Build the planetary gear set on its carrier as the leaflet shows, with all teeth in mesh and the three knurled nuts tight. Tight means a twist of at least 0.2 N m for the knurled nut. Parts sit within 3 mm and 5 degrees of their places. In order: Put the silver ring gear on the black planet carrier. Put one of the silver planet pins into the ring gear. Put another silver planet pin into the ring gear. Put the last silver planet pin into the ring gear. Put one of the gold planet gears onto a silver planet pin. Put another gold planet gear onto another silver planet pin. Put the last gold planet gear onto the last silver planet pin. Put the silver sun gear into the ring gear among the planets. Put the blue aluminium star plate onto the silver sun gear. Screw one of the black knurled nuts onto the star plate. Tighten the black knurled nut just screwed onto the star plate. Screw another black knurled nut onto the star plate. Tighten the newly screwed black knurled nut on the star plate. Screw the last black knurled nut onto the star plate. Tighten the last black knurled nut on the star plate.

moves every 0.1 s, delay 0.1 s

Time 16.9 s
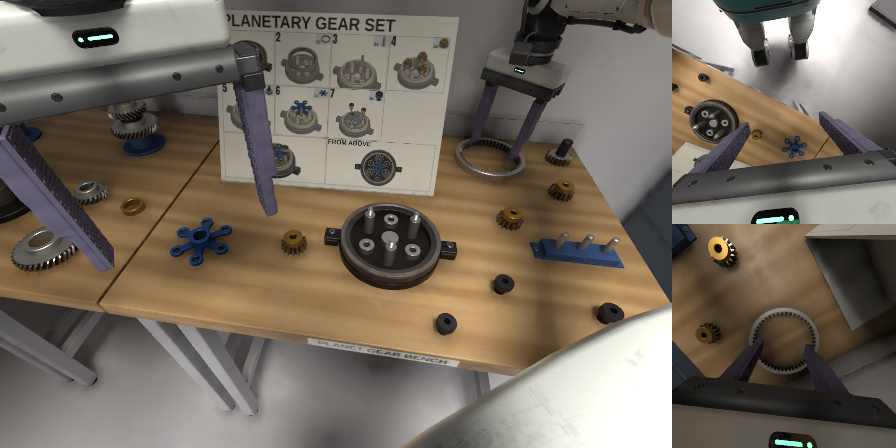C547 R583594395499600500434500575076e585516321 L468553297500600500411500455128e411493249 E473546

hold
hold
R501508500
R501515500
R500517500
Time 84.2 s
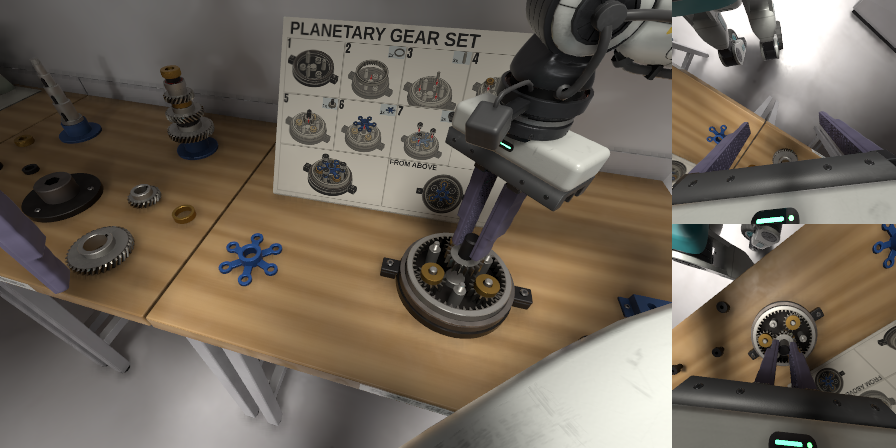C547 R543580315500600501446499584019e616524299 L423561281500600500411500455128e381506220 E473546

hold
hold
R500502500500499500500
R500505500
R500508500
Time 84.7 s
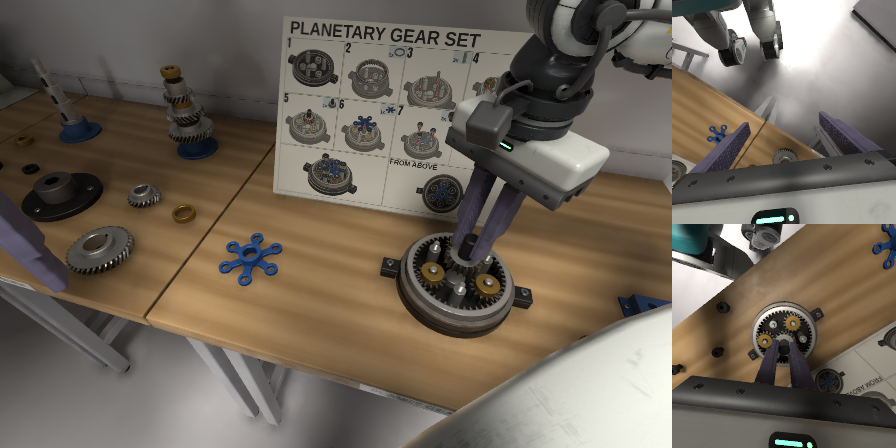C547 R543581315500600500446500584019e616524299 L423561281500600500411500455128e382506220 E473546

R500509500
R500507500
R500505500
hold
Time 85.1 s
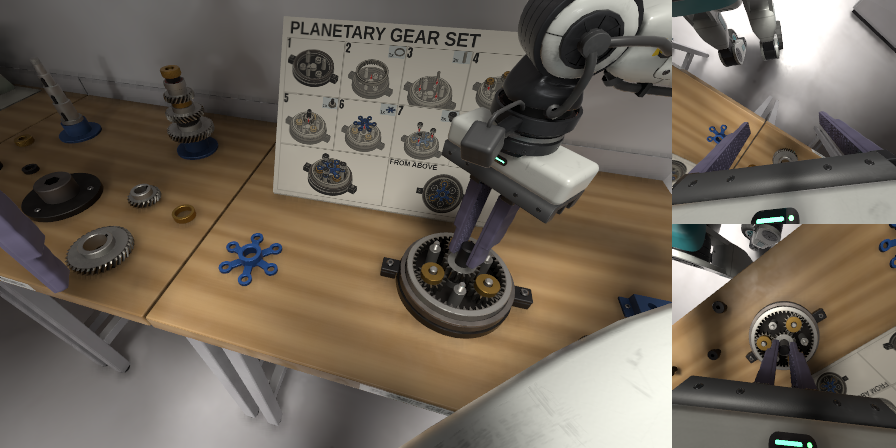C547 R543585315500600500446500584019e616525299 L423561281500600500411500455128e381506220 E473546

hold
hold
R500503500
R500506500
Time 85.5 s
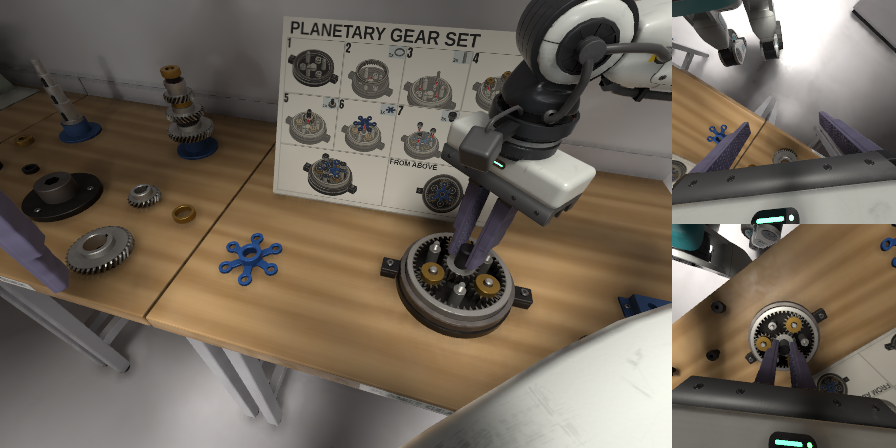C547 R543585315500600501446499584019e617525299 L423561281500600500411500455128e382506220 E473546

R500507499
R500505500
R500503500
R500502500500500500511
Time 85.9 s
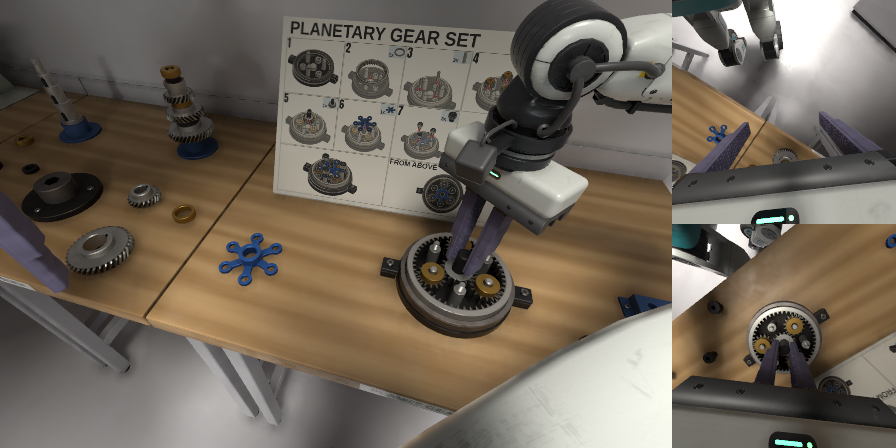C547 R543588315500600500446500584019e617526299 L423561281500600500411500455128e381506220 E473546

hold
hold
hold
R500501500
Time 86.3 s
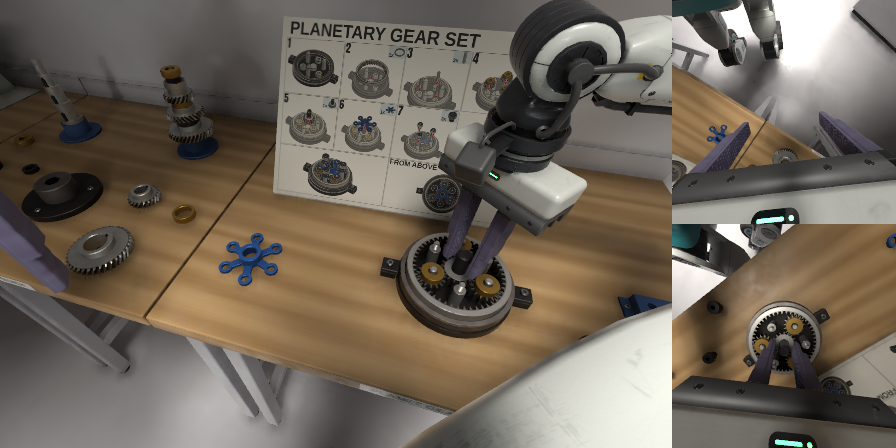C547 R543589315500600500446500584030e617526299 L423561281500600500411500455128e382506220 E473546

hold
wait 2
R500487500
R500475500
R500471500
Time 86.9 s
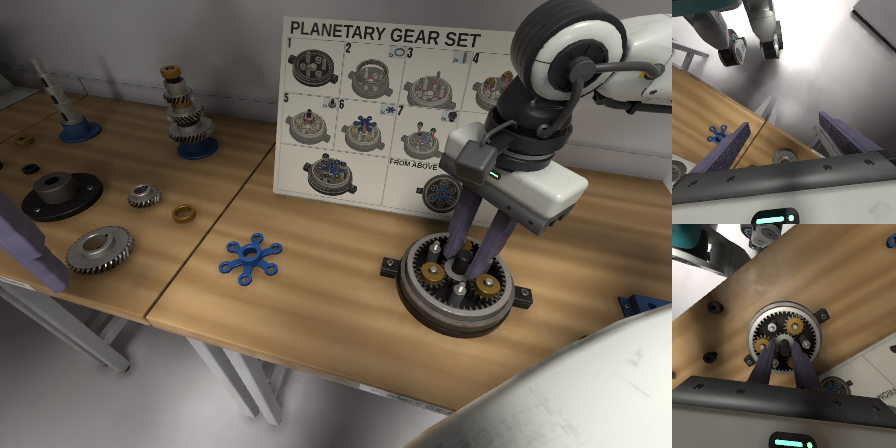C547 R543587315500600500446500584030e617525299 L423561281500600500411500455128e381506220 E473546

R500474500
R500484500
hold
hold
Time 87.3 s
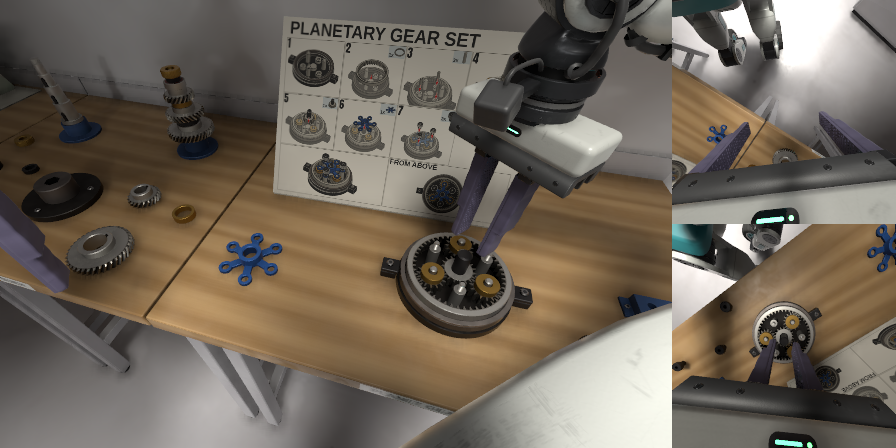C547 R543576315500600501446499584030e616522299 L423561281500600500411500455128e382506220 E473546

R500500500
hold
B499500496
B498500489
B497500480
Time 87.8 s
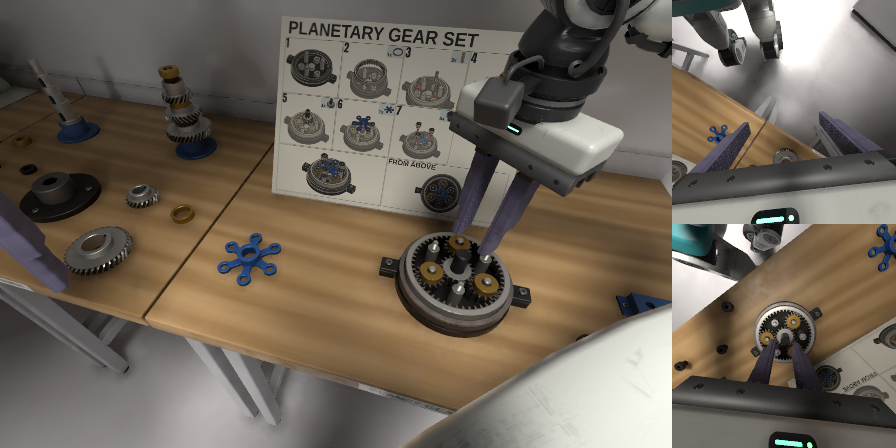C547 R543576315500600500446500584030e616521300 L423561281500600500411500455128e382506219 E473546

B496500472
B495500465
R501500500 B494500458
L501500501 B493500451
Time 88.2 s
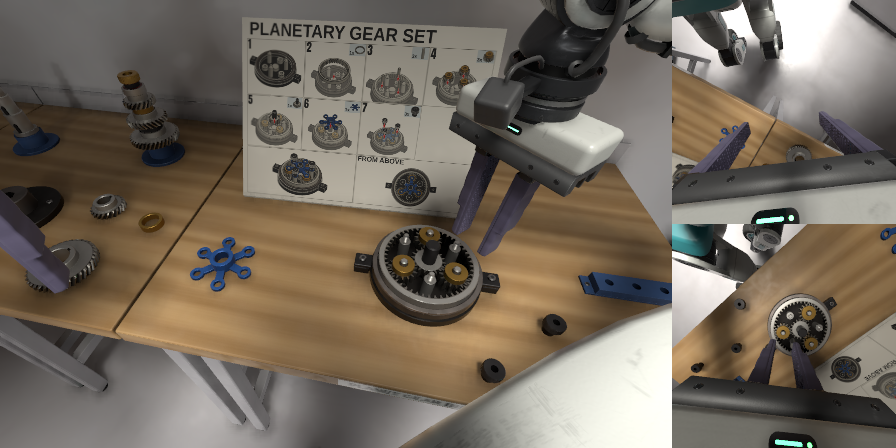C547 R543576315500600500446500584030e614522301 L423561281500600500411500455128e381506218 E473546

B492501444
B492501438
B491501434
B490500430
